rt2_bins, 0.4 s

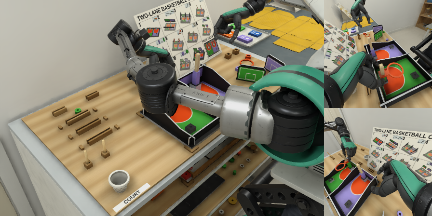R 502 -214 196, -22 60 -77, 94 34 0, 28, tips 15 17 124, 15 76 125, 6 44 74, -10 40 66, -22 40 59. L 523 74 136, -46 2 -89, 4 100 0, 29, tips 15 -16 124, 15 -77 126, 6 -43 74, -10 -40 66, -21 -39 60. Base. Camera -109 700 707, 57 -54 -62, -69 -72 0

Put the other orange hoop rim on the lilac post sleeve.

0 128 128 128 128 128 128 181 128 128 128 128 128 128 128 128 128 128 128 128 128 128 128 145 132 157 129 127 130 176 128 128 128 128 128 128 128 128 128 128 128 128 128 128 128 128 128 128
